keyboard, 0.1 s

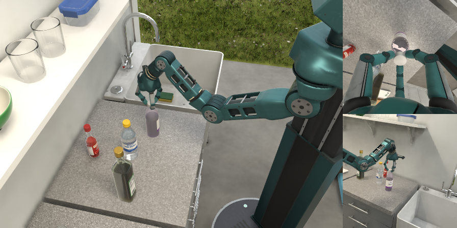R -96 920 995, 0 100 0, 96 0 -28, 30, tips 0 -22 151, 20 12 152, -22 13 151. Camera 1120, -1 71 71, 100 1 0

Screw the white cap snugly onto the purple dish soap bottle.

> r1 q11
